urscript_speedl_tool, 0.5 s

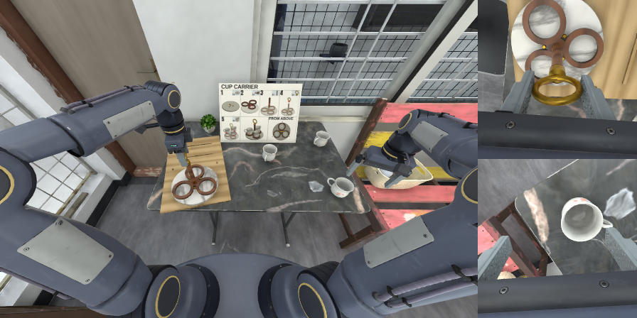R 454 461 322, 0 100 0, -91 0 41, 110. L -192 416 383, 0 100 0, -15 0 99, 53. Base. Head 0 48. Camera 897, 0 75 67, 100 0 0

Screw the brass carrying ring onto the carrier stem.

speedl(in_tool([0.000, 0.000, 0.000, 0.00, 0.00, 0.00]), a=5) # right
rq_move(0) # right
speedl(in_tool([-0.002, 0.000, -0.002, 0.00, 0.00, 0.42]), a=5) # left
rq_move(98) # left
set_base([0.000, 0.000, 0.000])
set_head([0.00, 0.00])
